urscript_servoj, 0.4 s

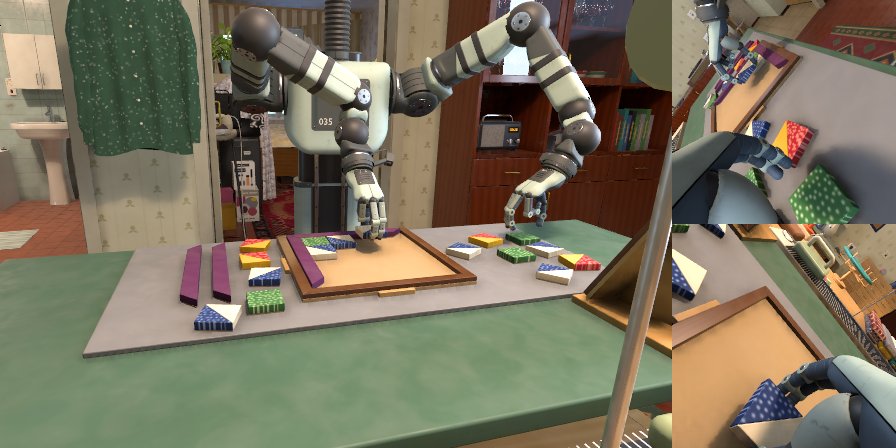R joints 111 1 64 116 69 28 18, 434 17 52, 0 2 -100, 99 10 0, 45, tips 12 11 104, 19 68 105, 5 69 105, -9 36 47. L joints 133 34 -26 97 -41 -41 -99, 416 354 51, 0 0 -100, -16 99 0, 59, tips 13 -4 105, 20 -75 105, 6 -75 105, -8 -33 55. Torso joints 681. Base. Camera 1228 -172 297, -95 14 -28, 14 99 1
servoj([1.9317, 0.0240, 1.1227, 2.0234, 1.2045, 0.4823, 0.3218]) # right
rq_move(113) # right
set_thumb([0.012, 0.011, 0.104]) # right
set_index([0.019, 0.068, 0.105]) # right
set_middle([0.005, 0.069, 0.105]) # right
set_ring([-0.009, 0.036, 0.047]) # right
servoj([2.3257, 0.5929, -0.4537, 1.6983, -0.7096, -0.7180, -1.7197]) # left
rq_move(70) # left
set_thumb([0.013, -0.004, 0.105]) # left
set_index([0.020, -0.075, 0.105]) # left
set_middle([0.006, -0.075, 0.105]) # left
set_ring([-0.008, -0.033, 0.055]) # left
set_torso([0.681])
set_base([0.000, 0.000, 0.0000])

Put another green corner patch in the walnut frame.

servoj([1.9142, 0.0074, 1.1011, 2.0244, 1.1995, 0.5100, 0.3270]) # right
rq_move(159) # right
set_thumb([0.014, 0.028, 0.102]) # right
set_index([0.019, 0.059, 0.104]) # right
set_middle([0.005, 0.060, 0.103]) # right
set_ring([-0.009, 0.035, 0.048]) # right
servoj([2.2931, 0.6004, -0.4406, 1.6950, -0.7069, -0.6924, -1.7271]) # left
rq_move(68) # left
set_thumb([0.012, -0.004, 0.105]) # left
set_ring([-0.008, -0.034, 0.055]) # left
set_base([0.000, 0.000, -0.0002])
